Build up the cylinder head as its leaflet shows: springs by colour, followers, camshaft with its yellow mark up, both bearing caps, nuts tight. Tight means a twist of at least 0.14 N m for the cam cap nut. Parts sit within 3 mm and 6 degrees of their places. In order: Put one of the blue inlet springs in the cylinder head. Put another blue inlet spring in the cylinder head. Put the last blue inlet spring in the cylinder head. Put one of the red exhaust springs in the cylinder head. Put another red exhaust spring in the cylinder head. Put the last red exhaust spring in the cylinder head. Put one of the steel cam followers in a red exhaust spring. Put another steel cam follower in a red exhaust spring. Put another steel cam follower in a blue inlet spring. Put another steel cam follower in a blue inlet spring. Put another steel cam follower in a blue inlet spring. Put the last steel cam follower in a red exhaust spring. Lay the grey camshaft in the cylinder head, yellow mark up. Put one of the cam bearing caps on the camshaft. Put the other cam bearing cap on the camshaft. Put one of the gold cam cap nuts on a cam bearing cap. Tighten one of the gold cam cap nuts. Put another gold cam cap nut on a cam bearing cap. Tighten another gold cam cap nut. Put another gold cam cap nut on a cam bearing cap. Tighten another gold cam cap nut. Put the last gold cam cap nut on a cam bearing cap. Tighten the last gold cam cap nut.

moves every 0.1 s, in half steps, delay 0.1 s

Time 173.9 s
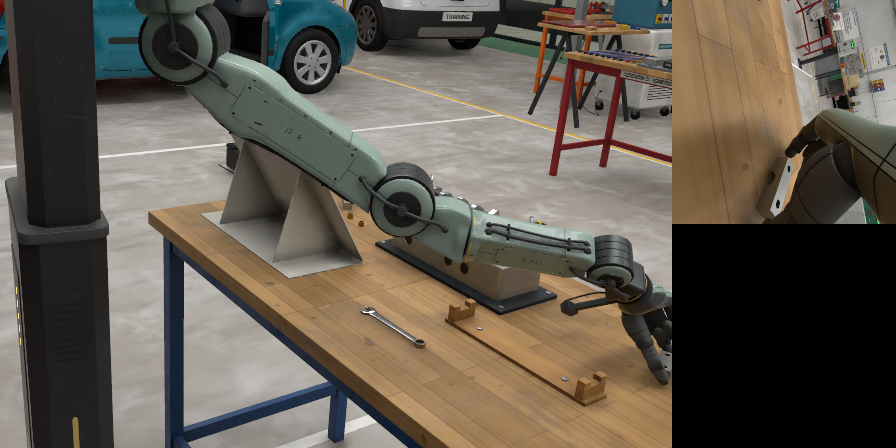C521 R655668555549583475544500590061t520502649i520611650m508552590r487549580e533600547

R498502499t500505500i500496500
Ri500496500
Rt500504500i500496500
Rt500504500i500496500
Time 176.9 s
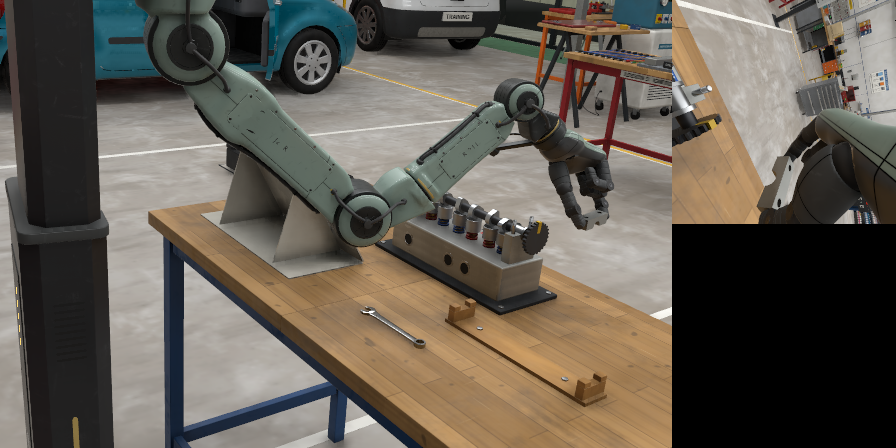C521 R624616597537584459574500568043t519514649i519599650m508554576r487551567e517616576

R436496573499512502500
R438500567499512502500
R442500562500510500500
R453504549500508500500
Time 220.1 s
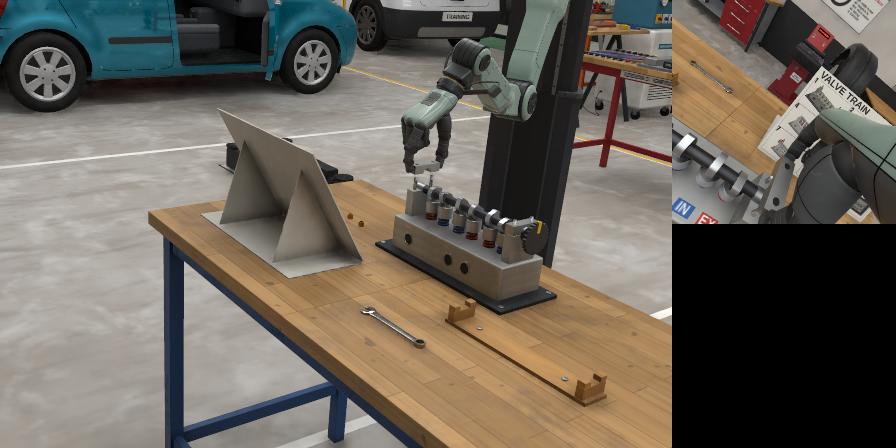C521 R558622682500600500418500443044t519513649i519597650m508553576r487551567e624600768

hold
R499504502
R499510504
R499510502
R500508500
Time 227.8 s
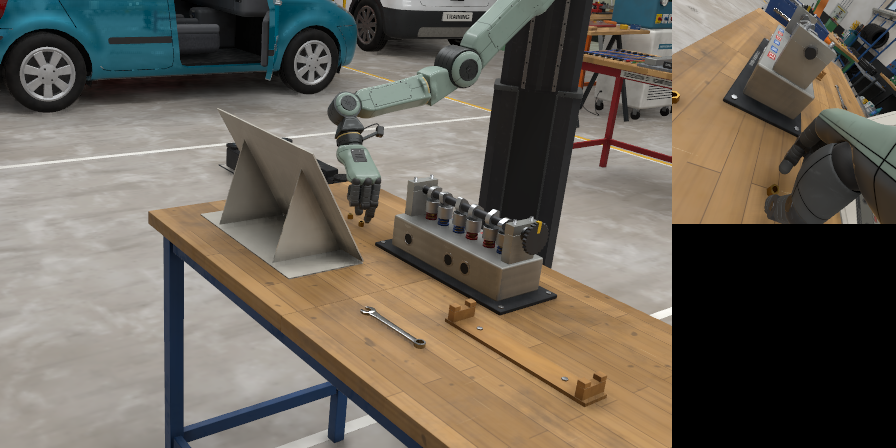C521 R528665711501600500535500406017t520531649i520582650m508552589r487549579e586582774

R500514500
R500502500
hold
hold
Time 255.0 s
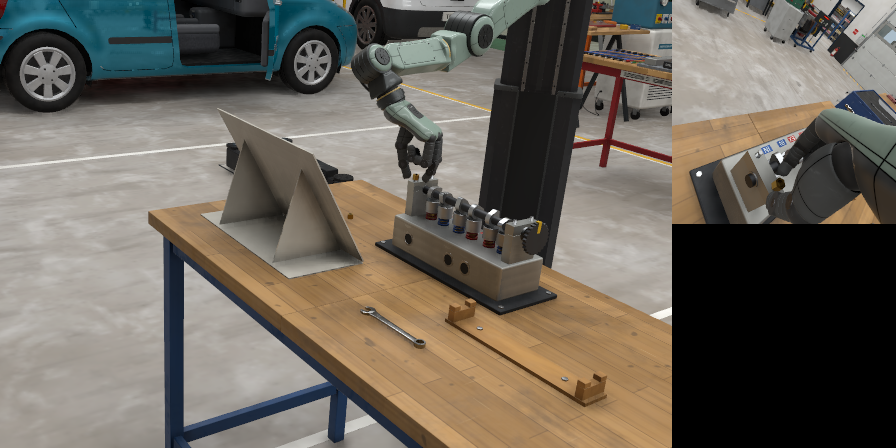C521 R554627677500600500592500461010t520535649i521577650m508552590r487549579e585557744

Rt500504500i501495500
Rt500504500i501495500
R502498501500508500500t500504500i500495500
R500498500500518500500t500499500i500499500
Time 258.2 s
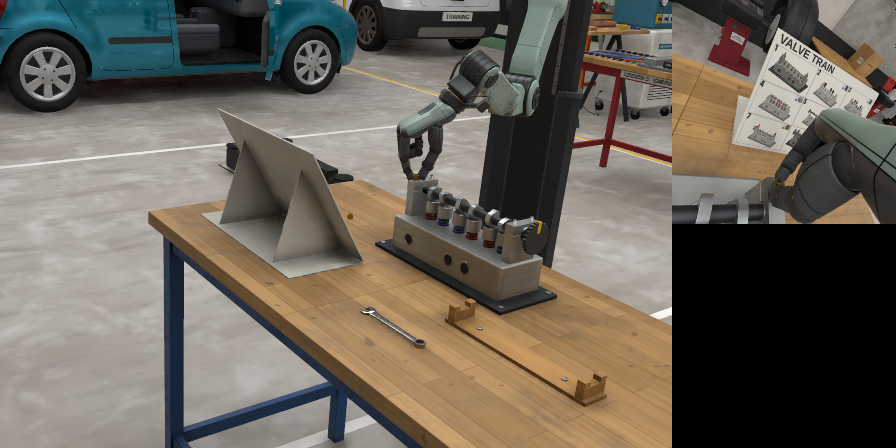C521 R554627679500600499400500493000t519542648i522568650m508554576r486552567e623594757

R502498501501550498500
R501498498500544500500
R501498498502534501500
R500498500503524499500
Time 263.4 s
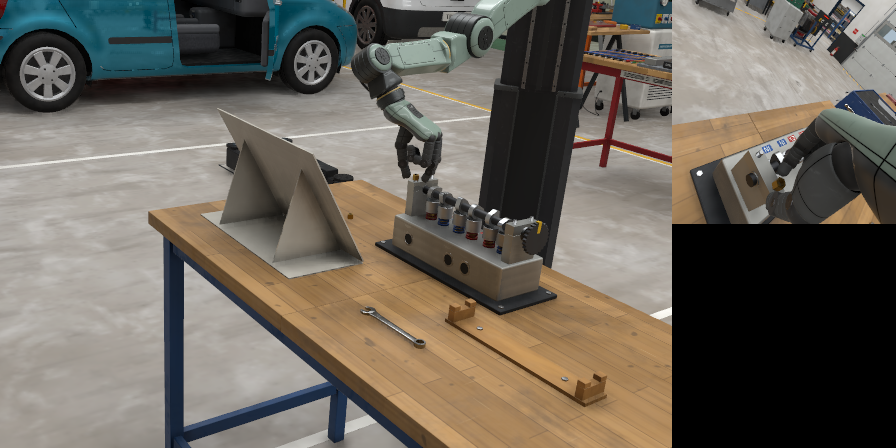C521 R554627677499600500592500460012t520534649i521578650m508552589r487549580e585558744

R503502499i501494500
Rt500504500i501494500
Rt499504500i500494500
Rt499504500i500494500
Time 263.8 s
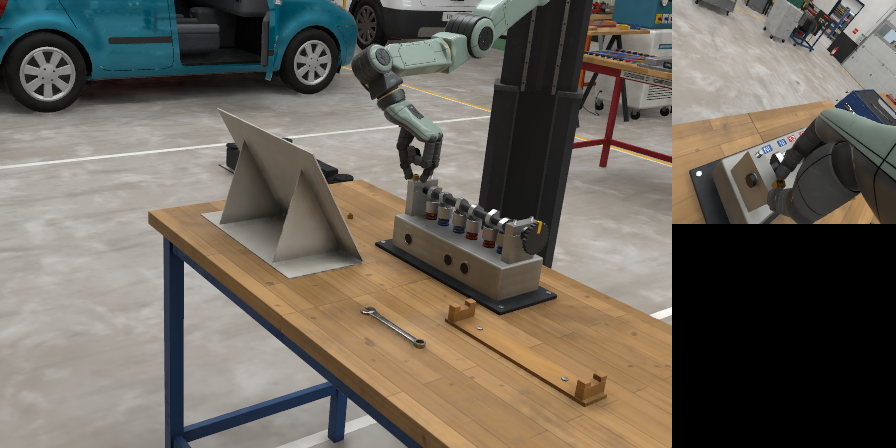C521 R554627677499600500592501460004t520539649i522571651m508552589r487549580e585558744

R500500500500502500500t500501500
R500500500500510500500t501509497i502490496m500500499r500500499
R500502500500520500500t502518494i503482492m500500496r500500496
R498500499500530500500t502524491i504477490
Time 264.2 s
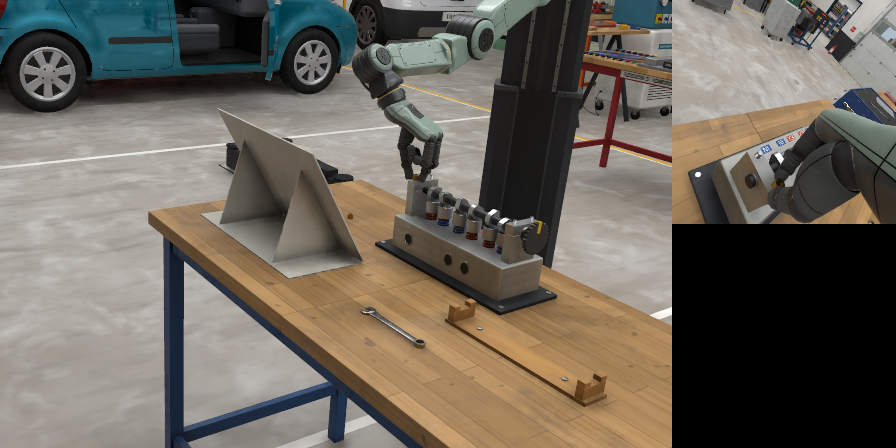C521 R554627677500600500590500457001t519540649i522568651m508552589r487549579e586560745

R498498499500540500500t503523492i504478491m500500496r500500496
R498498499500548500500m500500496r500500497
R498498499500552500500m500500496r500500497
R500498500500554500500m500500496r500501497
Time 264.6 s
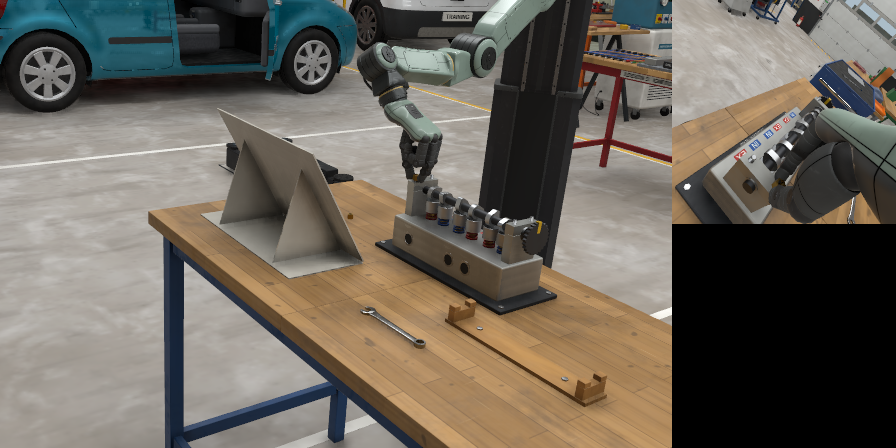C521 R554627677500600501574501433000t519541648i522567650m508552584r487549574e591572752

R500498500500554500500
R500498500497552501500m500500496r500501497
R500498500499552502500
R500498500500552500500i504478491m500501497r500501497
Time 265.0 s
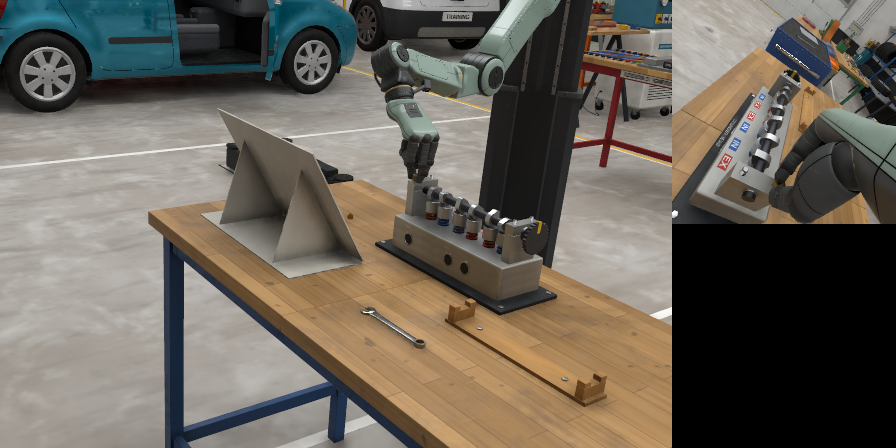C521 R554627677500600500541500409000t519541648i522567650m508553579r487550571e599585760

R500498500500554500500
R502498501500554500500
R502498501499552502500
R500498500499552502500
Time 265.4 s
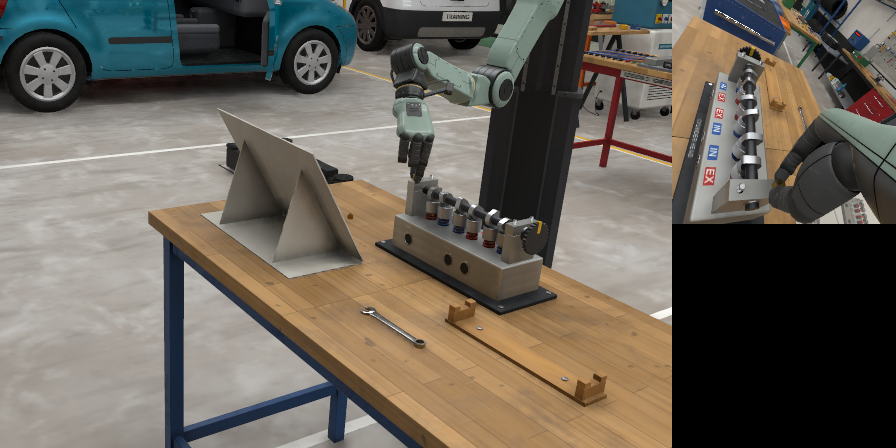C521 R553627677501600501501501400000t519541648i522567650m508554576r487551568e608592765

R499498502500554500500
R499498502502554501500
R499500502502552501500t508523492r500501499
R501500503500552500500
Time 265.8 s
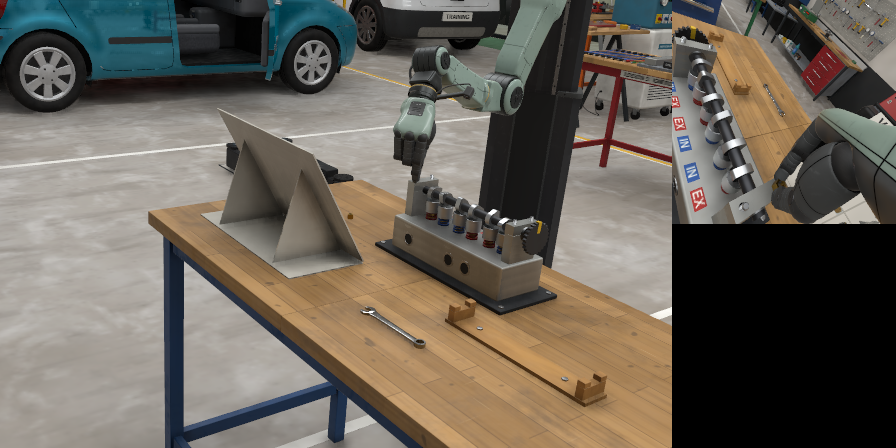C521 R553627678501600500462500408000t515542648i522567650m508554576r487551568e615597768

R501500503500554500500
R501500503502554501500
R502498501502554501500
R502498501502554501500
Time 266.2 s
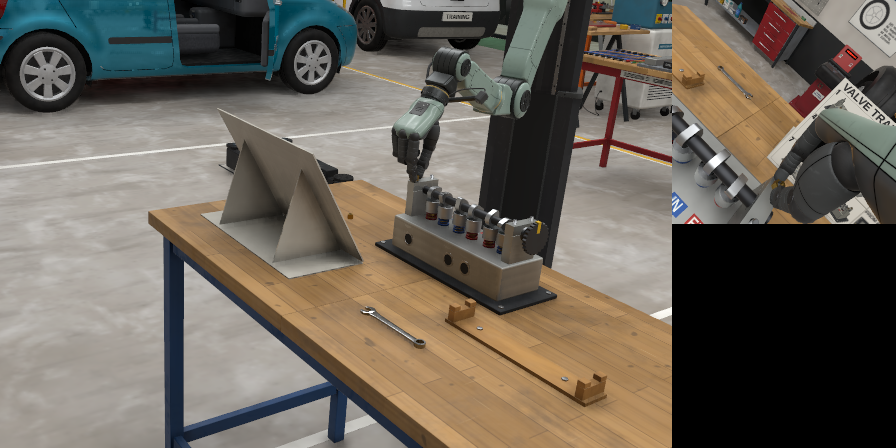C521 R553627678501600499428500430000t518542648i522567650m508554576r486552567e620599767

R502498501502554501500
R503498499502552501500
R504498499502552501500
R504498499502554501500
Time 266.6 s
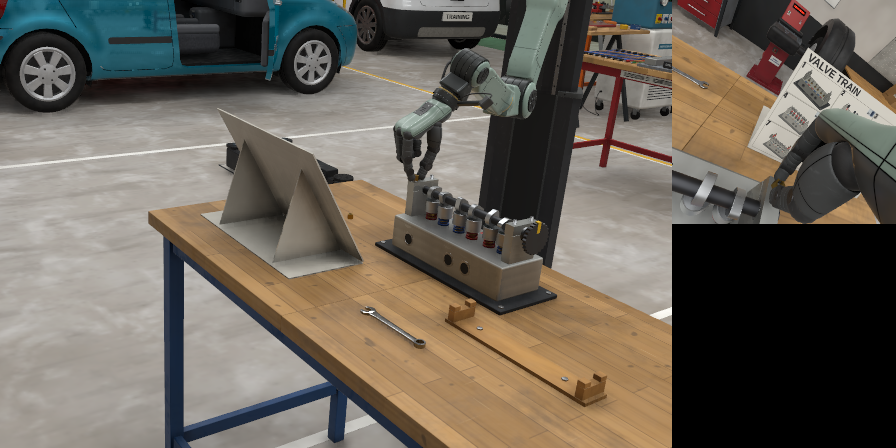C521 R553627678501600499406500465000t518541648i522567650m508554576r486552567e623597763

R503498499503554499500t507522492
R503498499503552499500
R504498499503552499500
R503498499500548500500
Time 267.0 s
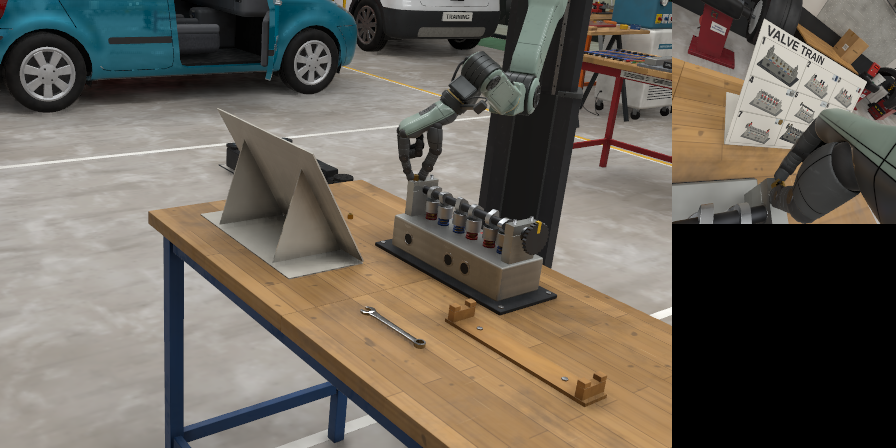C521 R553627679500600499400500505000t519541648i522567650m508554576r486552567e623593755

R503498499500542500500
R503498497503532499500
R503498497503524497500
R503498497501512498500
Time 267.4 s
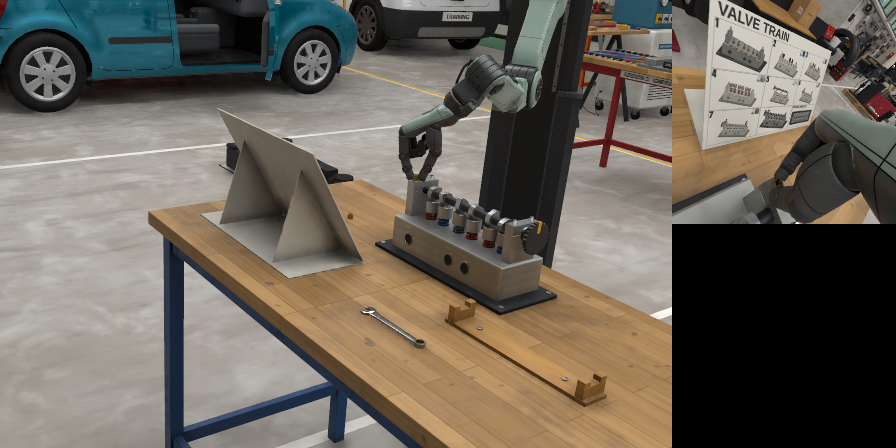C521 R554627679499600499407500536000t519542648i522567650m508554576r486552567e621587747

hold
hold
Rt505516495i502484494
Rt502505499i501495499
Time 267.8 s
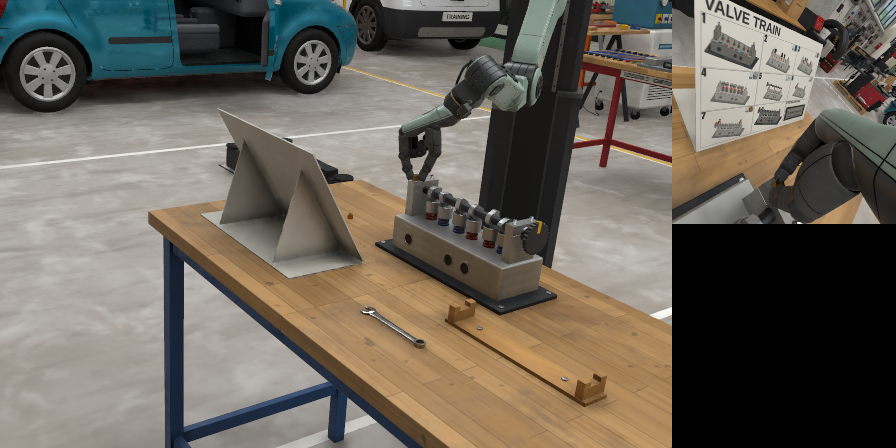C521 R554627679499600499409500542000t519542648i522567650m508554576r486552567e621586746

Rt500499500i501500500
Ri501500500
Rt500499500i500500499
Rt500499500
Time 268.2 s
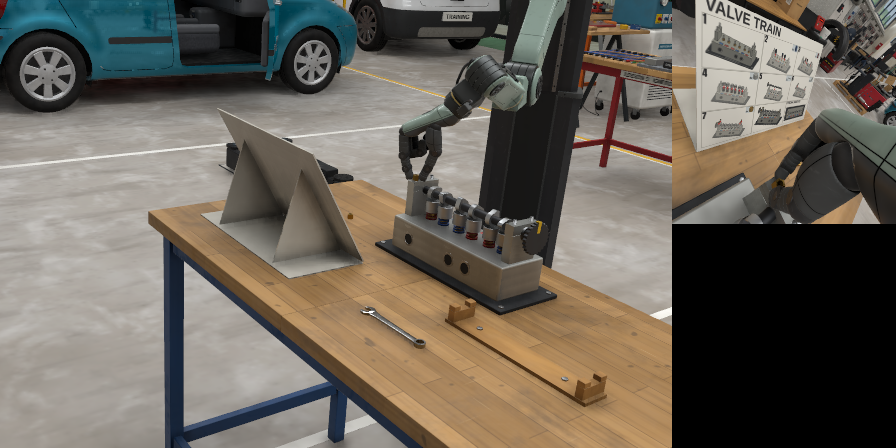C521 R554627678499600499409500541002t519540649i522570651m508554576r486552567e621585746

Rt500496500i499502499
Rt500493500i498507499m500498503r500498504
Ri498509499m500500505r500497507
Rt501497500i499506500m500500505r500497508
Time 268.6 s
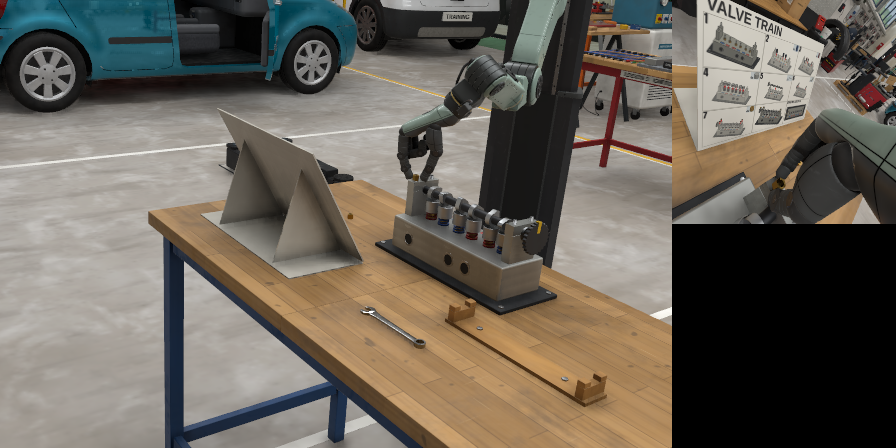C521 R554627678500600499409500541007t519536649i521573650m508553577r487551568e620585746

Rt501500500i500502500m500500509r500499507
Rr500500505
R499500502500498500500i500499500m499500506r500500503
R499500502500486500500r500500502
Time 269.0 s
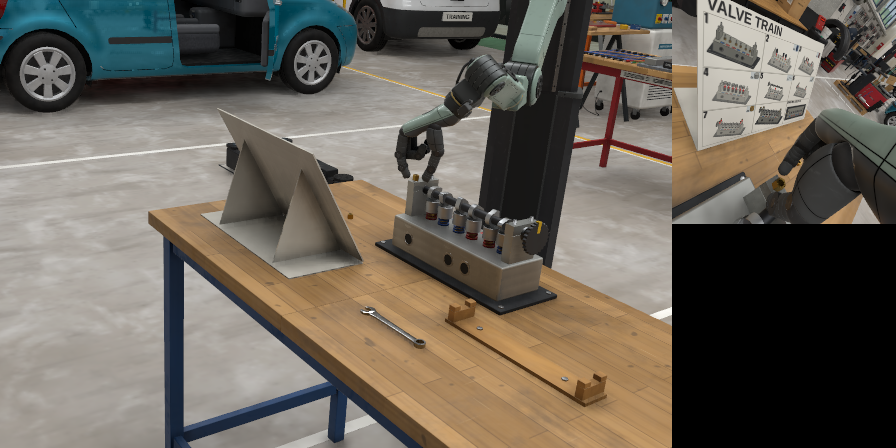C521 R554627678500600499409500541012t519534648i521579650m508552587r487548578e620585746

R500500500500470500500
R500500500500454500500
R499500502500440500500
R500502500500432500500
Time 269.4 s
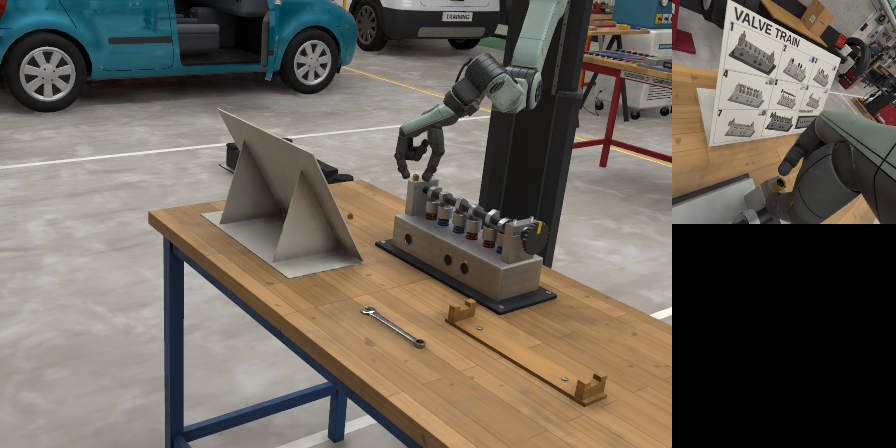C521 R554627678500600500402500521012t519534648i521579650m508552589r487548579e622590751

R500502500498428499500
R498500499498426499500
R498500499498426499500
R498500499498428499500
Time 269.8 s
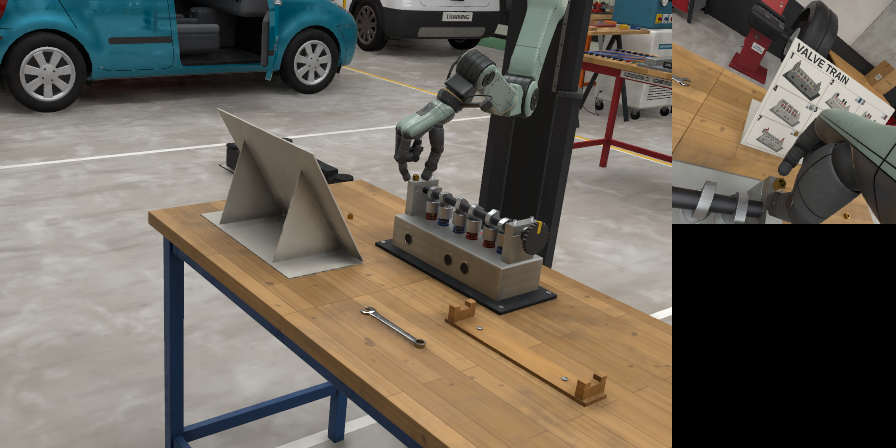C521 R554627678501600501406501467012t519534648i521579650m508552589r487548579e623597762

R500500500498430499500
R500500500498432499500
R500500500498432499500
R500500500498430499500
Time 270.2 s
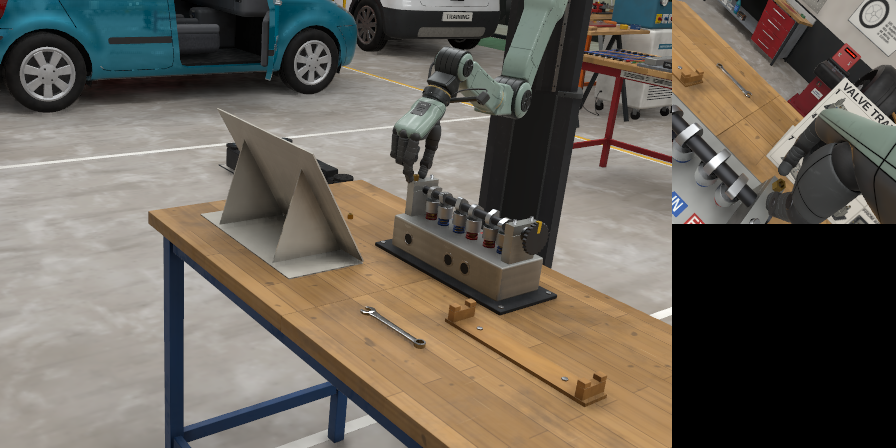C521 R553627678500600501436501423012t519534648i521579650m508552589r487548579e619598767

R498500499499428497500
R499502497501428498500
R501502498501426498500
R500500500501424498500
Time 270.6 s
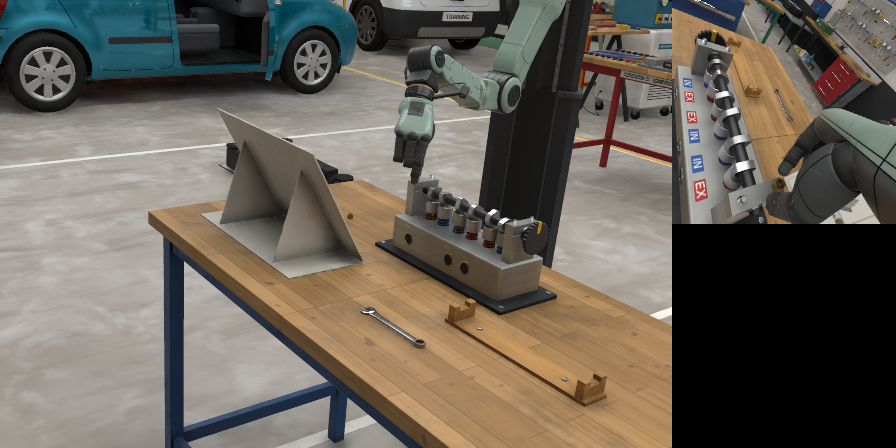C521 R553627677499600501485501401012t520534648i521579650m508552589r487548579e611595767

R500498500499424497500
R502498501499422497500
R502498501501426498500
R501498498501432498500
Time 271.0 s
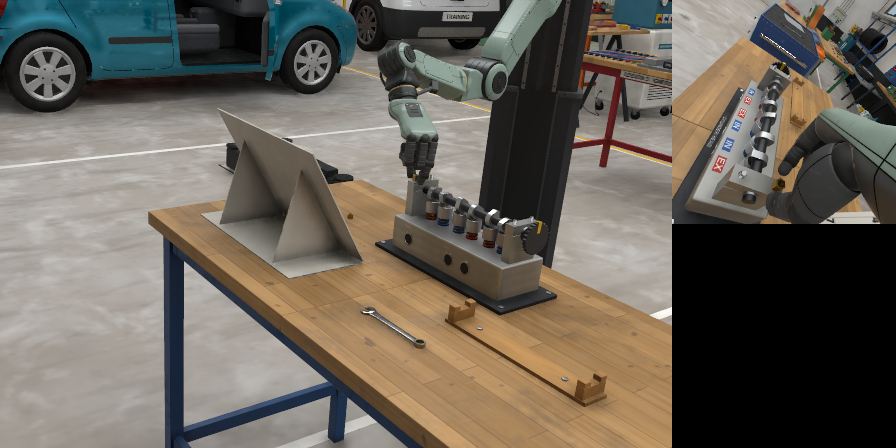C521 R554628677499600500542501409012t520534648i521579650m508552589r487548580e600585760

R503500499501438498500
R502498501503444499500
R501498503503450499500
R500498500500458500500
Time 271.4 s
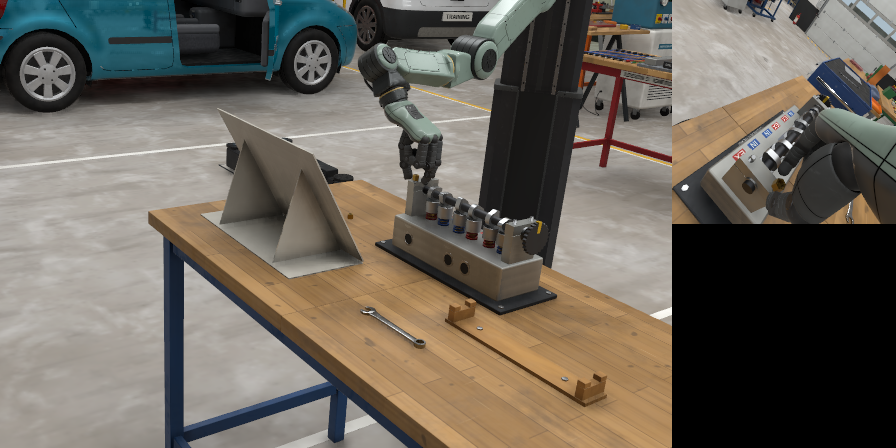C521 R554628677499600500579501439012t520534648i521579650m508552589r487548580e590570751

R500498500500466500500
R502498501500480500500
hold
hold
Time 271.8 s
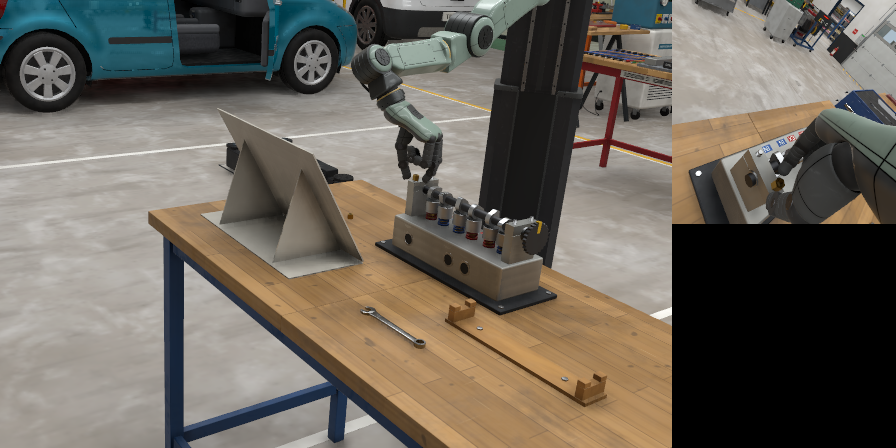C521 R554627677500600500592500461012t520534648i521579650m508552589r487548580e585557744

hold
R498498499t500501500
R498496499t500504500i500496500
Rt500504500
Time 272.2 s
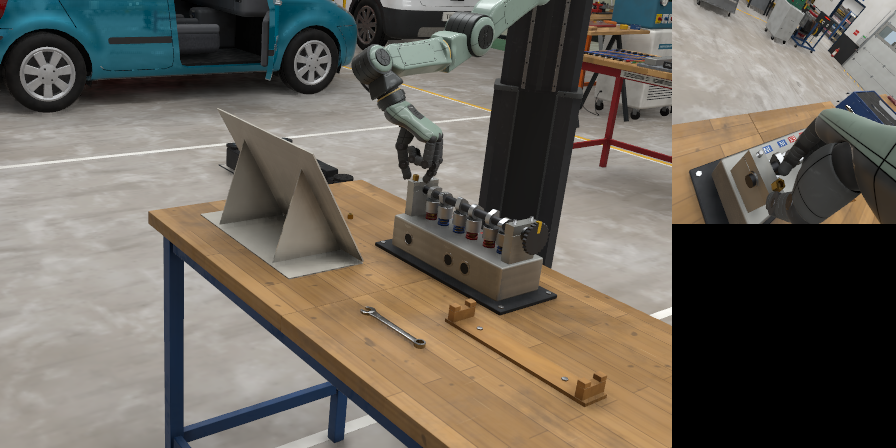C521 R554627677500600500592500461012t520534648i521579650m508552589r487548580e585557744

Rt500504500i501495500
R500500500t500504500i501495500
R500500500500502500500
R500500500500510500500t500504500i500495500
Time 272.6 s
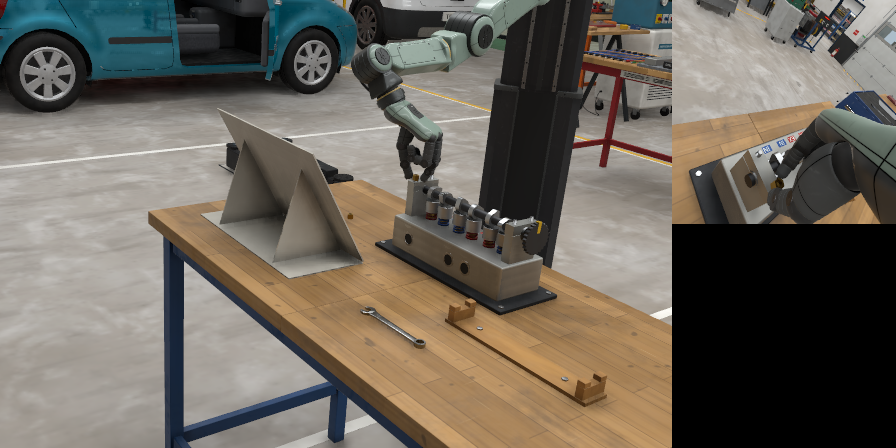C521 R554627677500600500592500461004t520539649i522573650m508552589r487548580e585557744

R500500500500518500500t500499500i500496500
R500500500500530500500
R500500500500540500500t500509497i501493497m500500499r500500499
R499500502500546500500t502518495i503485494m501500496r500500496
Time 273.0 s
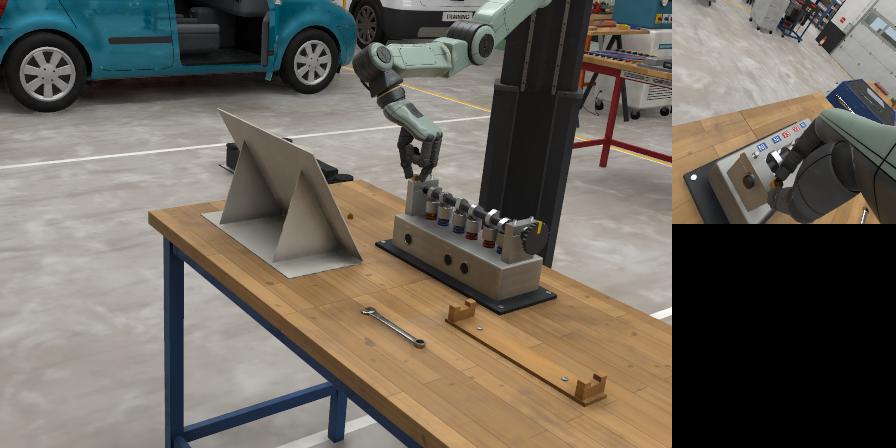C521 R554627677500600500586500449003t520539649i521570651m507552589r487548580e588564748

R497500501500552500500t503524492i504479491
R497500501500554500500m500500496r500500496
R500500500500554500500m500500496r500500497
R500500500500552500500m500500496r500500497
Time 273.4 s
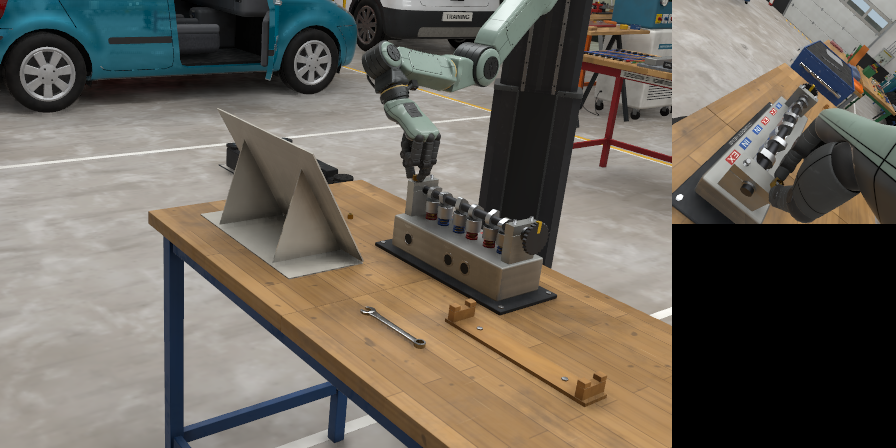C521 R553627677500600501560501420000t519542648i523568650m508552585r487548575e594578756

R500498500500552500500m500500496r500501497
R500498500499552502500
R500498500499552502500m500500496r500501497
R502498501500554500500
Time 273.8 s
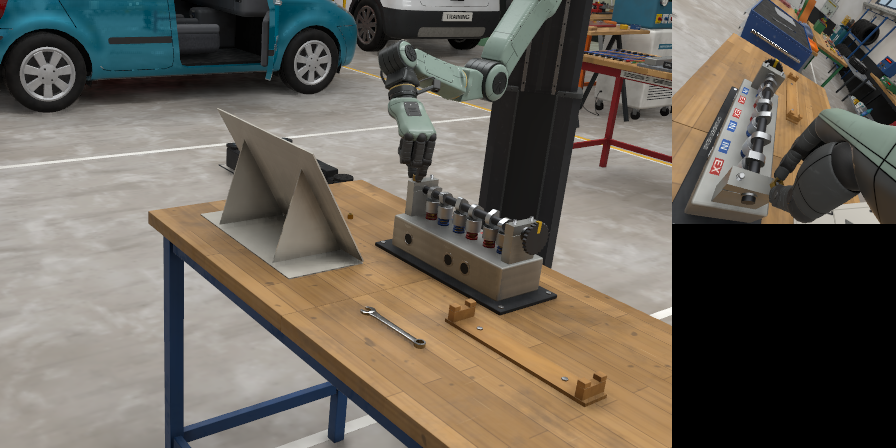C521 R553627677500600501524501403000t519542648i523568650m508553580r487549571e603588763

R502498501500554500500t504521492m500501497r500501497
R500498500499552502500
R500498500499552502500
R503498499500554500500r500501499
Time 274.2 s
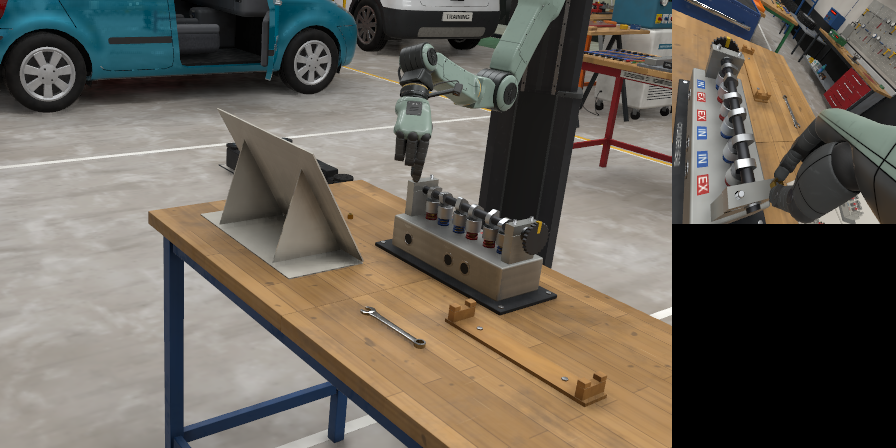C521 R553627678501600500483501401000t519542648i523568650m508553576r486550568e611595767

R503498499500554500500
R503498499501552503500
R501498498501552503500t505522493
R501498498502554501500
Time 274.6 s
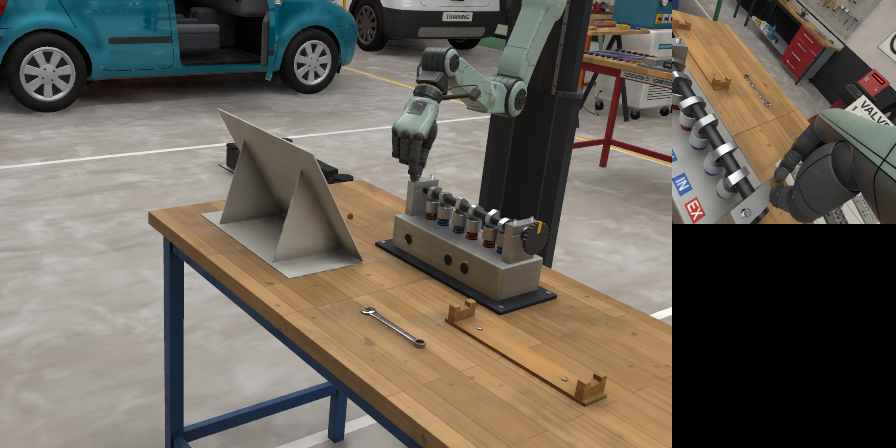C521 R553627678501600500445500416000t519542648i523568650m508554576r486551567e618598768

R501498498502554501500
R501498498502552501500
R501498498500552500500t506522492
R501498496500554500500
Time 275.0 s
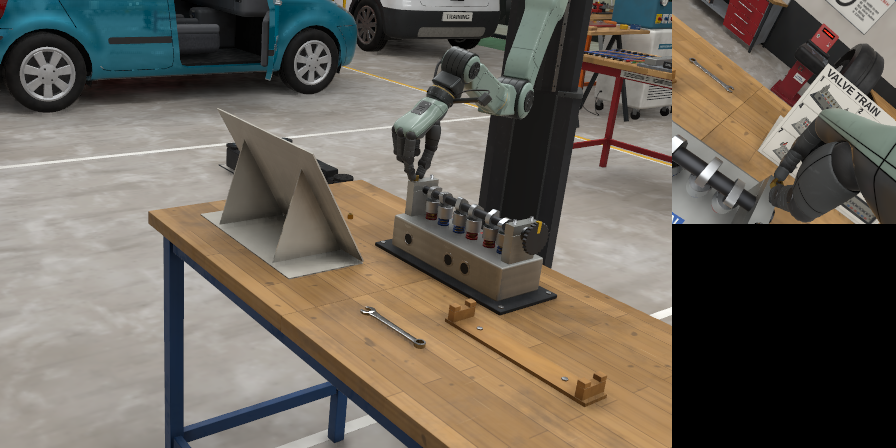C521 R553627679501600500416501445000t519542649i523568650m508554576r486551567e622598765

R501498496502554501500
R501498496502552501500
R501498496502554501500
R499498496502554501500
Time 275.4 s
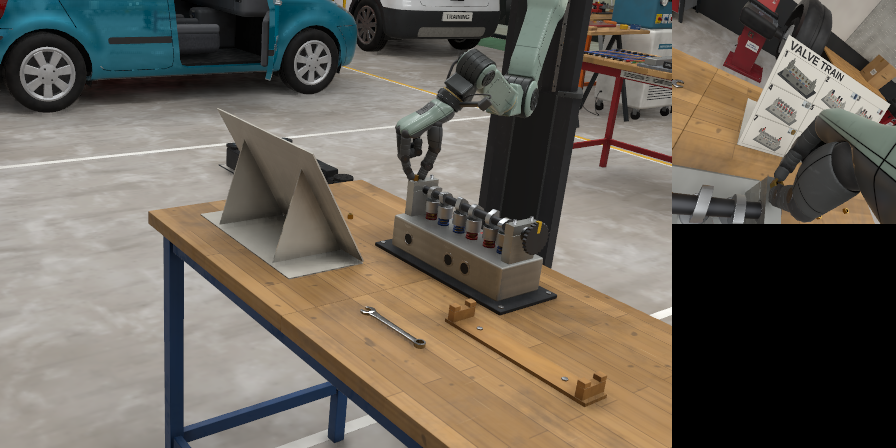C521 R553627679501600499401500483000t519542649i523568650m508554576r486551567e623596760

R499498496503552499500
R499498496503548499500
R499498496502544501500
R499498497502534501500t507523491i502481492
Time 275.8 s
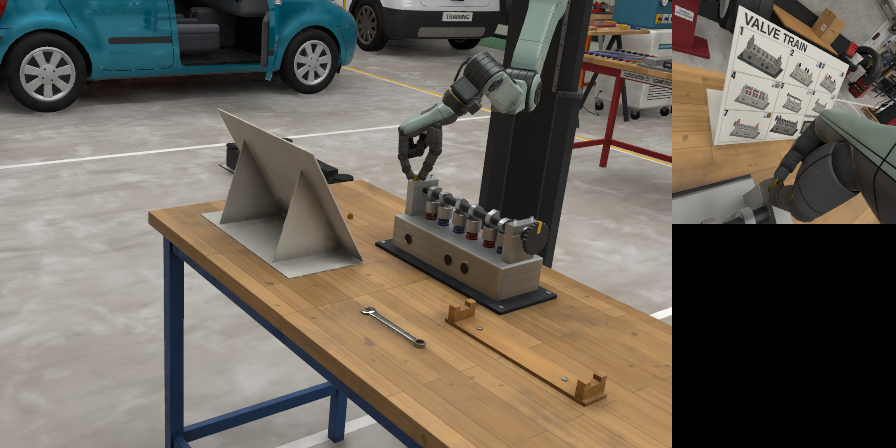C521 R554627679501600499402501522000t519542649i523568650m508554576r486551567e622590751

R499498497503524499500
R499498497501512498500
hold
hold
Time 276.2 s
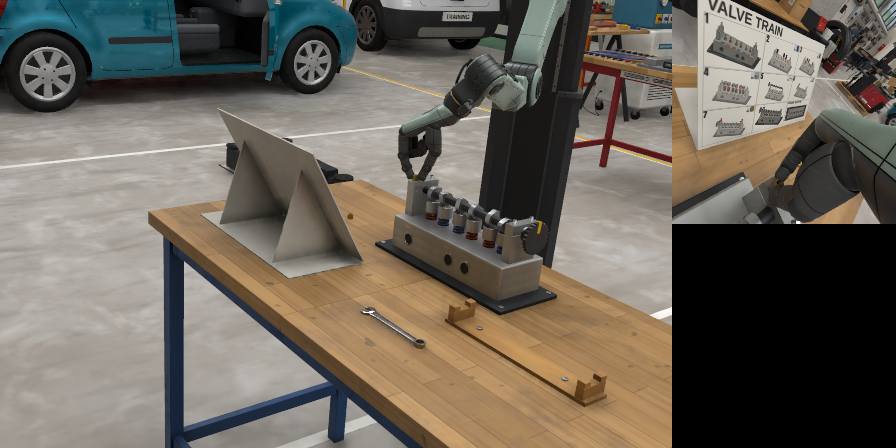C521 R554627679500600499409500540000t520542648i522568650m508554576r486551567e620586746

Rt504517495i502485495
Rt501506498i501495498
Rt499500500i501500500
Rt500499500i500501500
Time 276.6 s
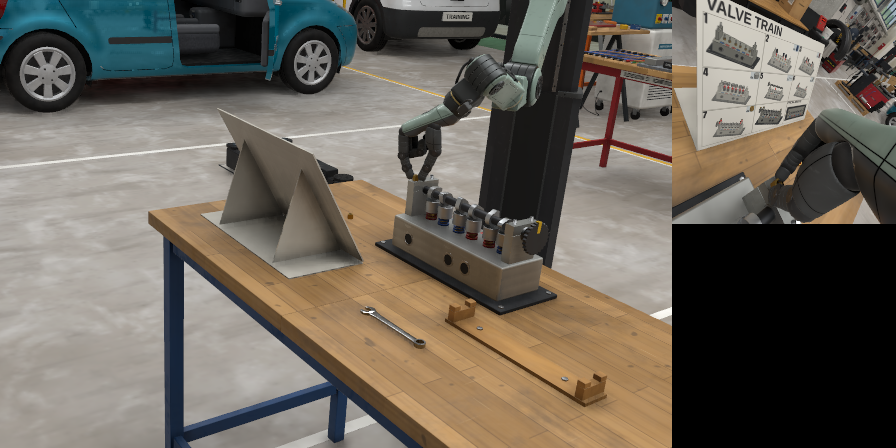C521 R554627679500600499409501541000t520542649i522569650m508554576r486551567e620586746

hold
R500500500t501500500i499501500
Rt501498499i500503499
Rt501494500i499507500m500500502r500499504
